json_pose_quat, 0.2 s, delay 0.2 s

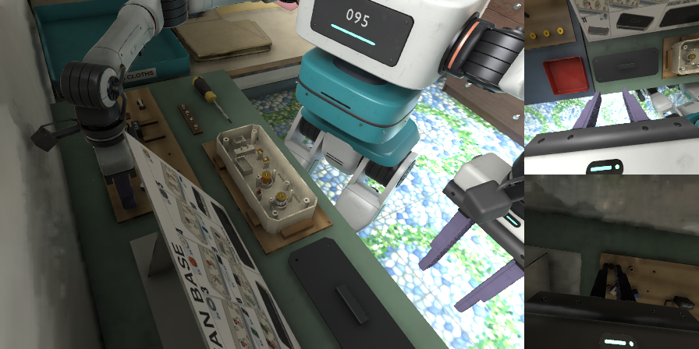R 601 -155 26, 0 0 -100, -34 -94 0, 17. L 438 360 189, 0 0 -100, -33 -94 0, 50. Base. Camera 765 289 583, -54 -40 -74, -67 74 9
{"right": {"position": [0.601, -0.155, 0.026], "rotation": [0.001, -0.985, 0.170, 0.001], "gripper": 0.017}, "left": {"position": [0.438, 0.360, 0.189], "rotation": [0.001, -0.986, 0.167, -0.001], "gripper": 0.050}, "base": [0.000, 0.000, 0.000]}

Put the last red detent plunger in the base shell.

{"right": {"position": [0.601, -0.155, 0.024], "gripper": 0.000}, "left": {"position": [0.438, 0.360, 0.190]}}
